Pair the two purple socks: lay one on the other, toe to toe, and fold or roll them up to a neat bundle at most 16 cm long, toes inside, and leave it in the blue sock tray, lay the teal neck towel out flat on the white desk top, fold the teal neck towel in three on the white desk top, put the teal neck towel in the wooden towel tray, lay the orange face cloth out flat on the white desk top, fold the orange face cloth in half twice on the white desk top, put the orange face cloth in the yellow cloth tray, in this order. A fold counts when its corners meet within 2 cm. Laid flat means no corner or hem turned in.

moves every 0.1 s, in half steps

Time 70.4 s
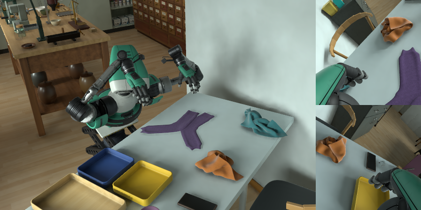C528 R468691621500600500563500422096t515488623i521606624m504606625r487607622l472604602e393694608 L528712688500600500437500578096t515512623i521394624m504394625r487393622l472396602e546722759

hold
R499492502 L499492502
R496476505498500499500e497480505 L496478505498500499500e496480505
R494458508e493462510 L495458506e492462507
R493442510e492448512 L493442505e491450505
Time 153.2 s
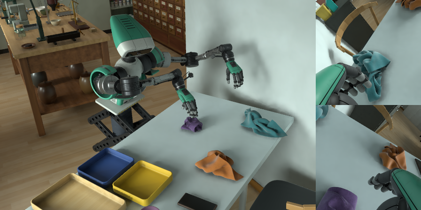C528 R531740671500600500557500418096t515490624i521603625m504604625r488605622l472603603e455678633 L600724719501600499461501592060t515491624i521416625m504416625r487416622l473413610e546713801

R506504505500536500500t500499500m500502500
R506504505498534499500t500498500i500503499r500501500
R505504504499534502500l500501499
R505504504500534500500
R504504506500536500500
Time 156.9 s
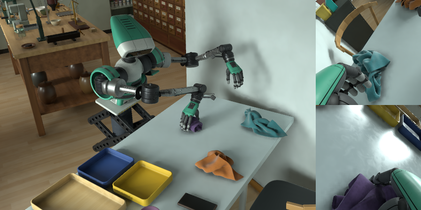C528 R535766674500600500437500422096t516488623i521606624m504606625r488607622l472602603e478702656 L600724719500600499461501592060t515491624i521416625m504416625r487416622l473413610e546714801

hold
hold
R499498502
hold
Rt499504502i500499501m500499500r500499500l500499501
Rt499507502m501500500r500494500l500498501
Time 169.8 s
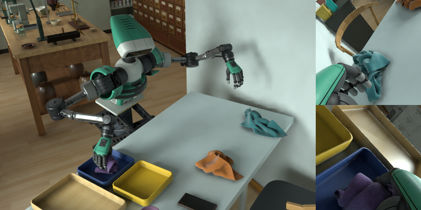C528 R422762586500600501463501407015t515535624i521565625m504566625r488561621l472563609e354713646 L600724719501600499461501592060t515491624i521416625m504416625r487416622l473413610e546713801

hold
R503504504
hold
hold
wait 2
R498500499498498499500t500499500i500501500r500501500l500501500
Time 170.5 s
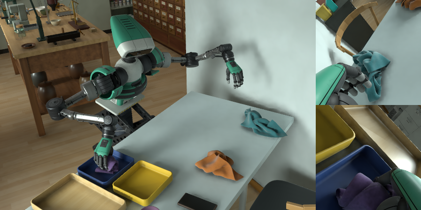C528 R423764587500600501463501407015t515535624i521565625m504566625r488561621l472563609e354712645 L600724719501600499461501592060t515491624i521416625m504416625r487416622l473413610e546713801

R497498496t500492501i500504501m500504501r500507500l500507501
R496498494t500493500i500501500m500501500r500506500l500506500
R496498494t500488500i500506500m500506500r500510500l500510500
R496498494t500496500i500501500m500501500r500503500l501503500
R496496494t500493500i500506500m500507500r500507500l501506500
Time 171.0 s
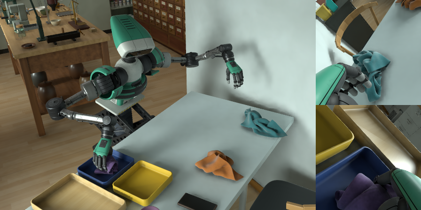C528 R422763586500600500463500407030t515524624i521570625m504569625r488570621l472572609e353712646 L600724719501600499461501592060t515491624i521416625m504416625r487416622l473413610e546713801

R496496494t500498500i500502500m500503500r500503500l500502500
R498496495t500492500i500507500m500508500r500508500l500508500
R500496496t500489500i500511500m500511500r500511500l500510500
R501490498t500484500i500516500m500515500r500514500l501513500
R500486500t500482500i500518500m500517500r500517500l501513499
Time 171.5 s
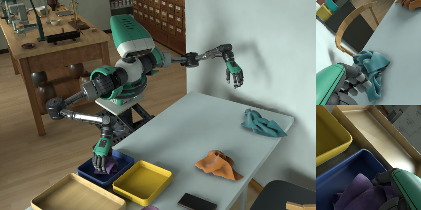C528 R422762585500600500463500407060t515510624i521585625m504585625r487584622l473586610e354712646 L600724719501600499461501592060t515491624i521416625m504416625r487416622l473413610e546713801

R499480502t500481500i500517500m500518500r500516500l500513497
R500478500t500483499i500517499m500518500r500519500l500512495
R500472500t500487498i500512499m500513500r500513500l500509496
R500466500i500507499r500509500l500507496
R501462503l499507496
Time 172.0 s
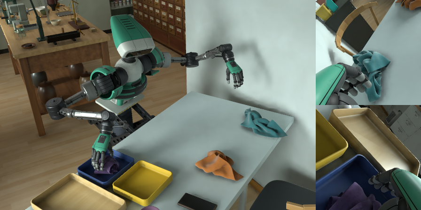C528 R422755585501600500463500407096t515489623i521606624m504606625r487606622l473599605e353712646 L600724719501600499461501592060t515491624i521416625m504416625r487416622l473413610e546713801

R501462503m500501500
R501462503
R501460503l499504498
R502458501e505502494
R504460500499498502500
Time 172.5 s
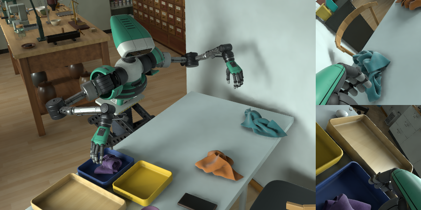C528 R422745585501600500463500407096t515488623i521606624m504606625r487607622l472604603e354711645 L600724719501600499461501592060t515491624i521416625m504416625r487416622l473413610e546713801

R508460497499494502500
R512460497502492501500
R518456495500490500500
R518458495500490500500
R512472499500492500500
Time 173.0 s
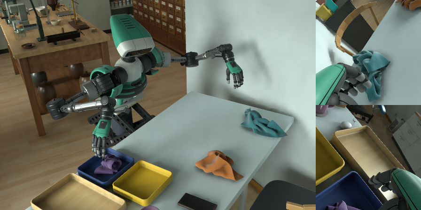C528 R426735584500600500471500404096t515488623i521606624m504606625r487607622l472604602e357709641 L600724719501600499461501592060t515491624i521416625m504416625r487416622l473413610e546713801

hold
hold
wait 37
R502500501
R508502502502498496500
R517504506503496493500
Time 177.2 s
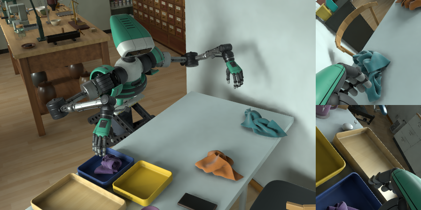C528 R426735584500600500471500404096t515488623i521606624m504606625r487607622l472604602e357709641 L600724719501600499461501592060t515491624i521416625m504416625r487416622l473413610e546713801

R526504510506494487500
R539506517509490482500
R549506522512488479500
R560506531515488474500
R570504539518488467500e502488496
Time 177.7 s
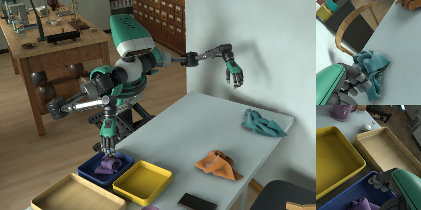C528 R436736588513599508479510403096t515488623i521606624m504606625r487607622l472604602e358708640 L600724719501600499461501592060t515491624i521416625m504416625r487416622l473413610e546713801

R577502548523486462500
R584496556529486459500e500484496
R590490566533488454500
R597478576540492450500e503484493 Le502502501
R598464583546494447500
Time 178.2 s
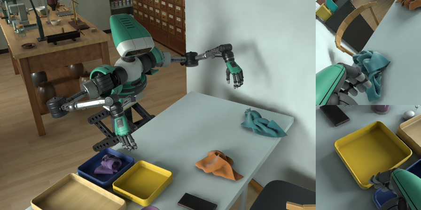C528 R460734605546581535500540408096t515488623i521606624m504606625r487607622l472605602e359705638 L600724719501600499461501592060t515491624i521416625m504416625r487416622l473413610e545713802

R597452589551498445500e504484491
R595434588559502442500
R590420586566506443500e506480492 Le499500502
R581408575574510443500
R574398563582516446500e509484491 Le500504500
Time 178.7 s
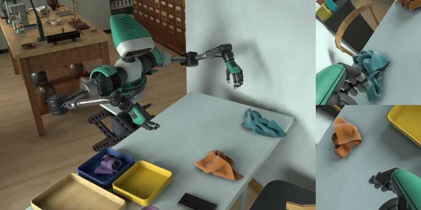C528 R482718626573533560523571434096t515488623i521606624m504606625r487607622l472605602e361701636 L599724719501600499461501592060t515491624i521416625m504416625r487416622l473413610e546713802

R567388541587520449500
R557390521592526453500
R549394495599530457500e512488488 Le500502500
R541408471604534464500
R534430448608538470500
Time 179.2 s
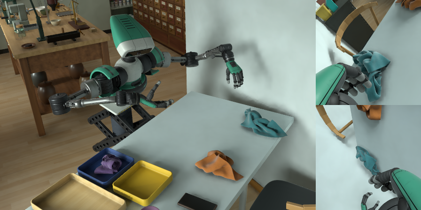C528 R499687630582453532551586498096t515488623i521606624m504606625r487607622l472605602e364698632 L600724719501600499461501592060t515491624i521416625m504416625r487416622l473413610e546713801

R525452430609540477500
R520484418613542483500
R513516413612546490500
R506546419612546499500
R505566436609540504500
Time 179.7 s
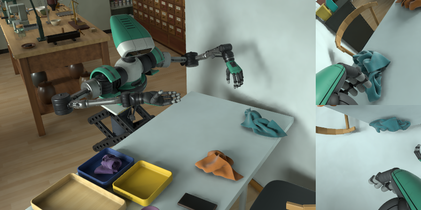C528 R503685607572451450570556545096t515488623i521606624m504606625r487607622l472605602e369696629 L600724719501600499461501592060t515491624i521416625m504416625r487416622l473413610e546713801

R509568464609530504500
R517560493607522503500
R522556515606516502500
R522554533600514504500
R519552547597512507500
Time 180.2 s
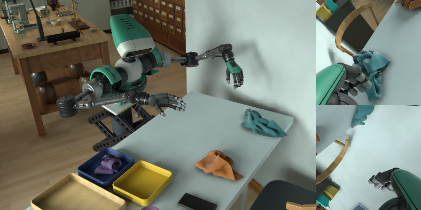C528 R506701603560511421579511561096t515488623i521606624m504606625r487607622l472605602e376698624 L600724719501600499461501592060t515491624i521416625m504416625r487416622l473413610e546713801

R514548558593508510500
R511544565588506511500e528518487
R505540571582506515500
R501534576576504517500
R497522574569502518500
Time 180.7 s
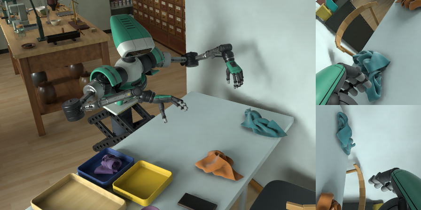C528 R509716621549573453584474547096t515488623i521606624m504606625r487607622l472605602e384702621 L600724719501600499461501592060t515491624i521416625m504416625r487416622l473413610e546713801

R494516573562500519500e524518492
R491512569556500518500
R489508564549498517500
R489500555544498515500
R490498548536498513500e515514496
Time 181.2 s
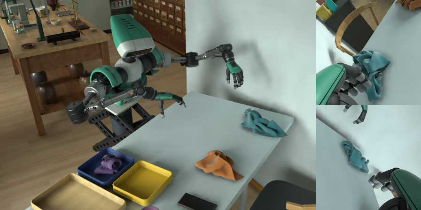C528 R506720640536593493588468534096t515488623i521606624m504606625r487607622l472605602e388705619 L600724719501600499461501592060t515491624i521416625m504416625r487416622l473413610e546713801

R491498538530498512500
R492500530522498510500
R495498520514498507500
R497498512507498503500
hold
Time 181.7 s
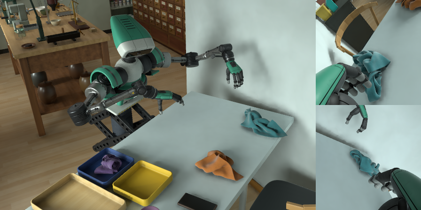C528 R504719647529595509590469530096t515488623i521606624m504606625r487607622l472605602e390707618 L600724719501600499461501592060t515491624i521416625m504416625r487416622l473413610e546713801

hold
hold
B501500500
B506500500
B515500500
B523500500
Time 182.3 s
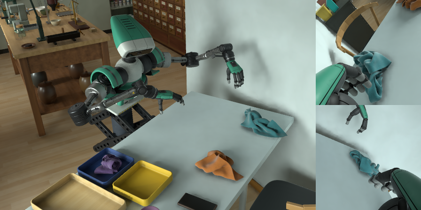C528 R505719646530595509590469530096t515488623i521606624m504606625r487607622l472605602e392707617 L601723718501600499461501592060t515491624i521416625m504416625r487416622l473413610e548713800

B525500500
B522500500
B514500500
R493494505
hold
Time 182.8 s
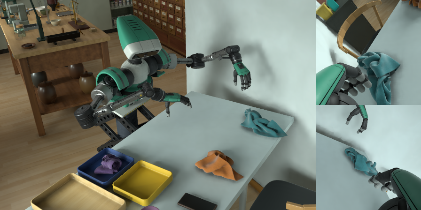C528 R514720640529595510590469530096t515488623i521606624m504606625r487607622l472605602e399707612 L609725712500600500461501592060t515491624i521416625m504416625r487416622l473413610e555713795

hold
hold
hold
hold
hold
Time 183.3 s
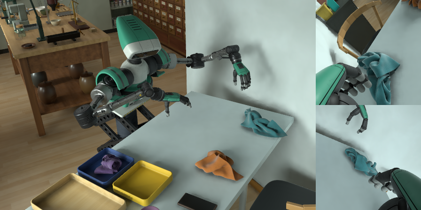C528 R513720640529595509590469530096t515488623i521606624m504606625r487607622l472605602e399707612 L609724712500600499461501592060t515491624i521416625m504416625r487416622l473413610e555713795

hold
hold
hold
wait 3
L517498479489496495500t500499500i500501500r500501500l500501500
L532498458479494492500t500494500i500503500m500501500r500502500l500503500
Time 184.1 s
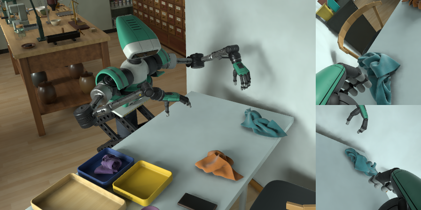C528 R513719641529595509590469530096t515488623i521606624m504606625r487607622l472605602e399707612 L610724712502600497460503592060t515491624i521416625m504416625r487416622l473413610e555714794

L540502444474492490500t500498500i500502500m500502500l500500499
L540504444475492488500t500495500i500503500r500503500l500503499
L538506445475492488500t501489499i500507500m500504500
L537506447475492488500t500500499i500501500m500501500r500502500l500503500
L534506448476492486500t500496500i500503500m500502500
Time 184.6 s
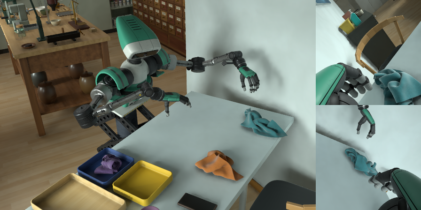C528 R513719641529595509590469530096t515488623i521606624m504606625r487607622l472605602e399707612 L620725697511597477456526586045t516481624i521423625m504419625r487419622l473417609e556718788

L534508448476492486500t499504500i500499500m500502500r500502500l500502500
L532512449477494487500
L529516450477494487500t500501500i500501500m500502500r500502500
L527520453479494488500m500502500
L526522455479494488500m500502500r500502500l500501500
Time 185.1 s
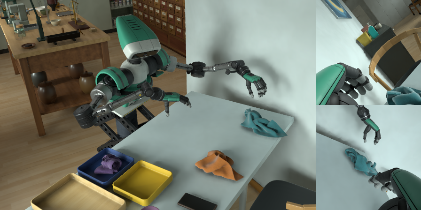C528 R513719641529595509590469530096t515488623i521606624m504606625r487607622l472605602e399707612 L628728684523589460455546577047t515484624i521423625m504422625r487421622l473419609e555724781

L525528457479494488500t500496500i500502500m500501500
L522532455480494486500t500499500i500501500m500501500l500502500
L522534455482494487500t500497500i500502500m500501500
L518534458483496489500t500501500i500499500
L512524475488498492500i500499500
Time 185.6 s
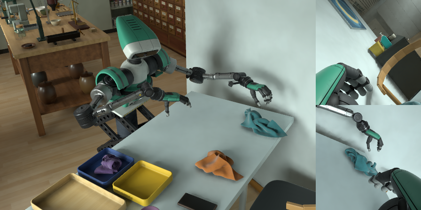C528 R513719641529595509590469530096t515488623i521606624m504606625r487607622l472605602e399707612 L634735672533578448458562566043t515482624i521424625m504424625r487423622l473421609e553731773

L504510491495498496500i500499500
hold
hold
hold
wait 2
L501498498
